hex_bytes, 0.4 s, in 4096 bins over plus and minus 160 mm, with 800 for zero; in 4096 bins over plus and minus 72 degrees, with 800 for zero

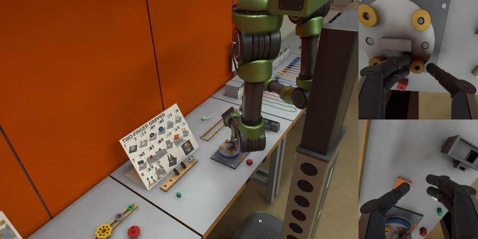R 332 962 1420, 0 100 0, 99 0 -16, 27, tips 0 -23 146, 12 21 146, -12 22 146. L 229 1008 1207, 1 100 -1, 65 1 76, 26, tips 0 22 145, 12 -21 146, -12 -21 147. Base. Camera 1883, -6 56 83, 99 10 0

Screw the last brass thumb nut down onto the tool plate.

7FC7FF7FE800800800C97800800800800800800800800800804804802800800800D1C8007DE80580082A7FF8008377FF800800800
